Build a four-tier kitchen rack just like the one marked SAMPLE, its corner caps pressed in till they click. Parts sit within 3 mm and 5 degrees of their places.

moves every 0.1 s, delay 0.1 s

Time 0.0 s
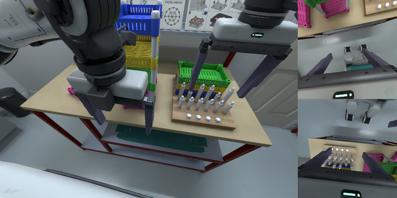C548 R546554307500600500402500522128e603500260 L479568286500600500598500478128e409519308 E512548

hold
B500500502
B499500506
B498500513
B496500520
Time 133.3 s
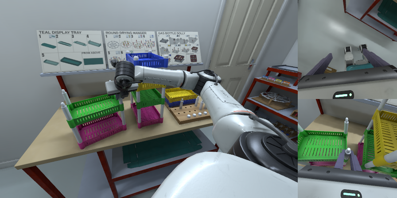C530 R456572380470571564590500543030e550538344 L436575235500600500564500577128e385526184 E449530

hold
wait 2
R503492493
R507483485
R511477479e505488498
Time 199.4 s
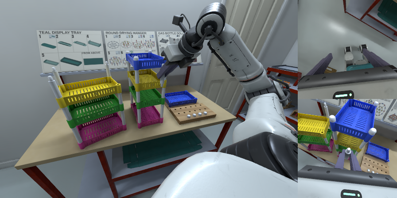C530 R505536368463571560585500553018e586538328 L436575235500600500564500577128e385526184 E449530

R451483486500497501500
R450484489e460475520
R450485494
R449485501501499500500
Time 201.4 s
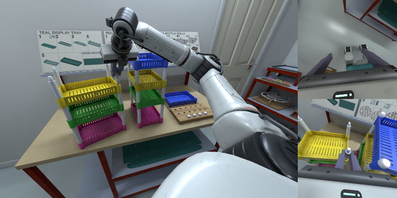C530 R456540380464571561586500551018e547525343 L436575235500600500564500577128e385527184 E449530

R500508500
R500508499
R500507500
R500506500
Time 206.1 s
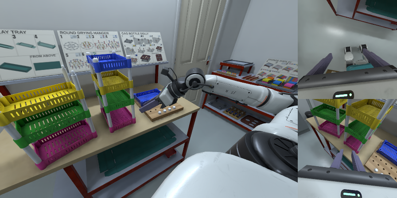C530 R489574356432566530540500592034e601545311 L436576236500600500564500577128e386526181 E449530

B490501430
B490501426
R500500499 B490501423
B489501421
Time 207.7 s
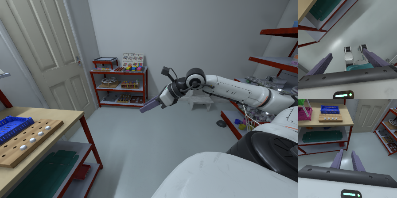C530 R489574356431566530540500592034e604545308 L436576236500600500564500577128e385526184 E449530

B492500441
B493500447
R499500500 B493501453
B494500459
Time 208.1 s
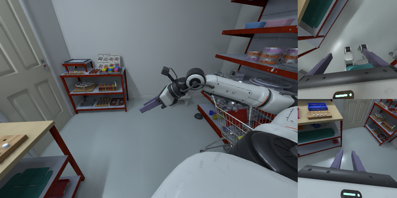C530 R489574356431566530540500592034e602545310 L436576236500600500564500577128e385526182 E449530

R499500500 L500500499 B495500465
B496500471
B497500477
B498500484
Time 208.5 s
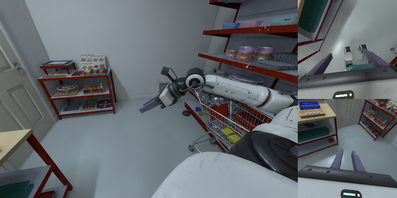C530 R489574356431566530540500592034e604545309 L436576236500600500564500577128e385526184 E449530

R499500500 B499500492
B501500499
B504500507
B508500516
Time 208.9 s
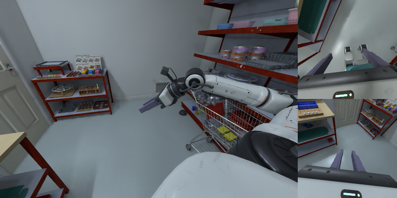C530 R489574356431566530540500592034e604545308 L436575236500600500564500577128e385526184 E449530

B512500525
R498500500 L499500499 B517501533
B521501541
B524501549
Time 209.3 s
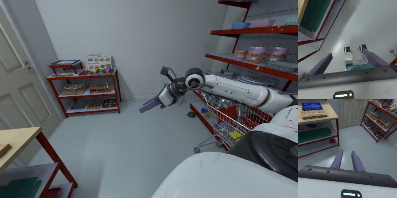C530 R489574356431566530540500592034e603544309 L436575235500600500564500577128e385526183 E449530

B528501556
B531502561
R498501500 B534502567
R498500499500499500500 B536503572
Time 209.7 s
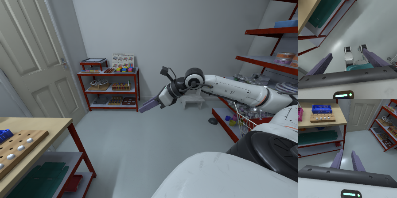C530 R488574356431566530540500592034e603544309 L436575235500600500564500577128e385526183 E449530

B537503575
B539503577
B540503580
B540503581
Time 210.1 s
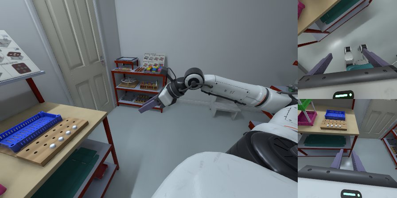C530 R488574356431566529539500592034e608544305 L436575235500600500564500577128e386526186 E449530

B540503581
L500500499 B540503579
B539503577
R500500500 B537502574
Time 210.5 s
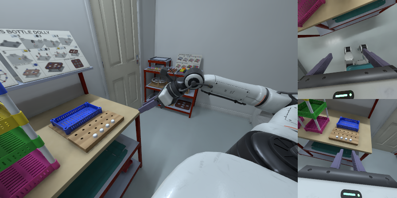C530 R488574356431567529539500592034e603544309 L436575235500600500564500577128e385526183 E449530

B535502571
B533502566
B530502560
B527501554
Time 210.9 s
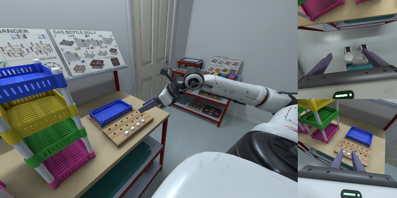C530 R488574356431567529539500592034e603544309 L436576235500600500564500577128e385526183 E449530

B524501547
R502500500 B520501539
B515501531
B511500523
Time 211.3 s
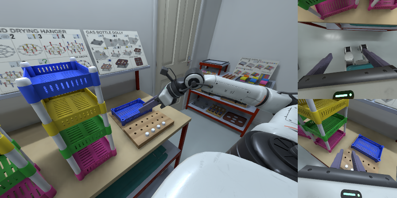C530 R489574356431567529539500592034e604544309 L436576235500600500564500577128e385526183 E449530

L501500500 B507500514
R502500500500501500500 L501500501 B503500506
hold
hold
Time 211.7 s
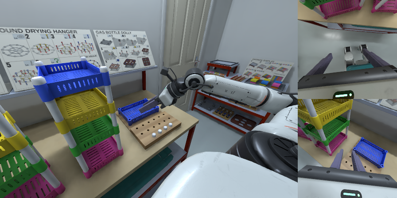C530 R489574356432567530540500592034e604544309 L436576235500600500564500577128e385526183 E449530

hold
hold
R505509501500497501500
R512520501500493501500
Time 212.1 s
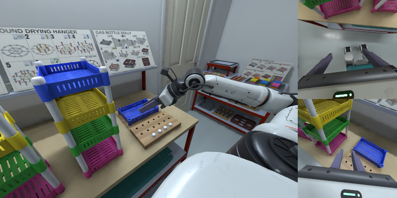C530 R490576356431566529538500592034e605545307 L436576235500600500564500577128e385526184 E449530

R518532502501489501500
R522540502501486502500e509509481
R525544503500485502500e506515485
R527545503500485502500e503516490
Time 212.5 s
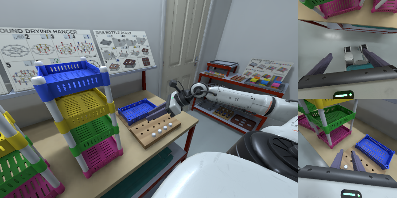C530 R499592357425564515520501598034e608549300 L436576235500600500564500577128e385526183 E449530

R526545501501485502500e500515495
R524542499501485502500e497515501
R518532499501488501500e497511503
R512522499501492500500
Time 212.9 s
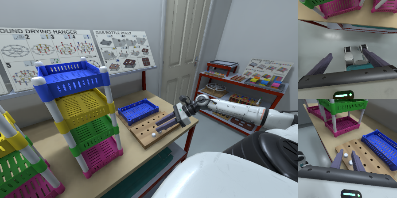C530 R509610357421561499499500600034e607555299 L436575235500600500564500577128e385526183 E449530

R506511499
R502504500
hold
hold
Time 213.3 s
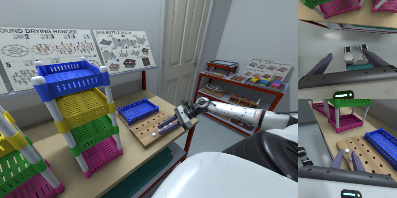C530 R511613357421562497496500600034e607555299 L436575235500600500564500577128e385526183 E449530

hold
hold
R489508500
R479516499
R479516499
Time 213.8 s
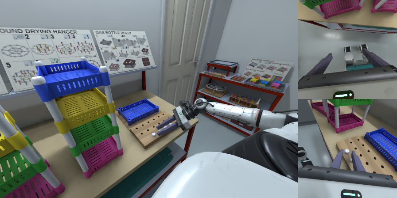C530 R505617357421562497496500600034e605555303 L436575235500600500564500577128e385526183 E449530

R485511500500500500500
R493506500
R498502500
hold
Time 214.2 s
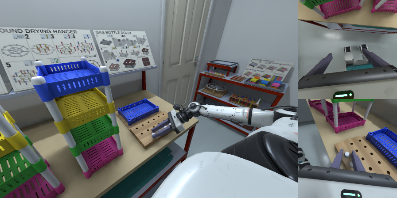C530 R502619357421562497496500600034e604554306 L436575235500600500564500577128e385526183 E449530

R500500500500500500466
hold
hold
hold
hold
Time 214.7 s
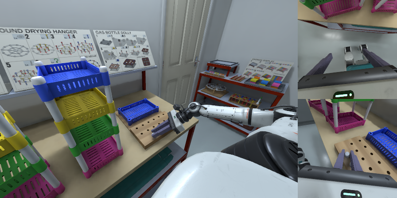C530 R502619357421562497496500600022e604554306 L436575235500600500564500577128e385526184 E449530

hold
R500498500
R500489500
R499480502
R498472506500502500500e502498497
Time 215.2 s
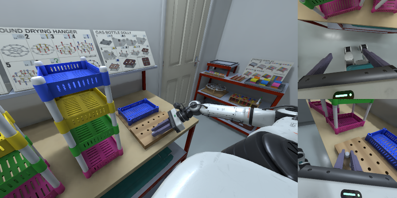C530 R502615357421562497496500600022e604553306 L436575235500600500564500577128e385526184 E449530

R497467513500504500500e501498499
R495467526500509500500
R493470537500514500500
R492474545500517500500
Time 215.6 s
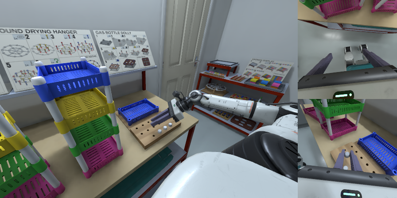C530 R500601368422562507510500600022e603551308 L436575235500600500564500577128e385526184 E449530

R491478547500518501500
R491484547500519501500
R493489547501519500500
R494491548501518500500
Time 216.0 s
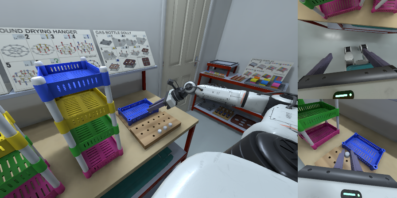C530 R496593391428562530539501592022e598546316 L436575235500600500564500577128e385526184 E449530

R494492549501519500500
R494493549501519500500
R495495548500519500500
R496497549500519499500
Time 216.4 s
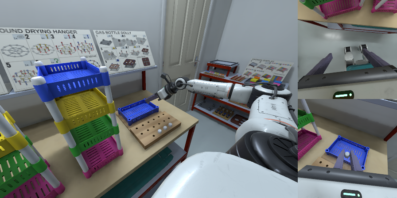C530 R493590412439562549563501578022e590542325 L436575235500600500564500577128e385526184 E449530

R496498550501519499500
R496500549501519500500
R496501549501519500500e464493521
R496504549501519499500e460491521 Le500500500
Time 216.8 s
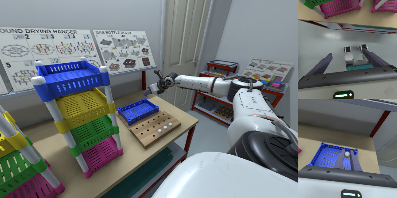C530 R491590431452562562580501560022e576540335 L436576235500600500564500577128e385527184 E449530

R497509547501519499500
R498514546501518500500
R498522542500517499500
R499529531500513499500
